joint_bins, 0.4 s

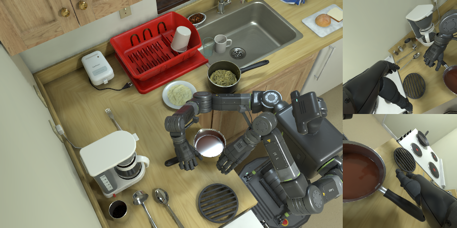R joints 87 40 -46 81 96 -104 -51, 537 -226 75, 9 -14 -99, -2 99 -14, 0, tips 64 95 80, 23 81 105, 5 84 111, -13 79 106, -32 69 91. L joints 131 5 -63 80 81 -115 73, 435 -41 306, 0 0 -100, -100 0 0, 96, tips 15 12 123, 21 -106 124, 4 -106 125, -13 -107 122, -28 -104 102. Torso joints 193. Camera 840 324 1485, -22 -48 -85, -86 50 -6

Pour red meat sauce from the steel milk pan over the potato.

124 130 128 128 127 129 126 0 128 128 128 128 128 128 128 128 128 128 128 128 128 128 128 128 128 128 128 128 128 128 255 128 128 128 128 128 128 128 128 128 128 128 128 128 128 128 128
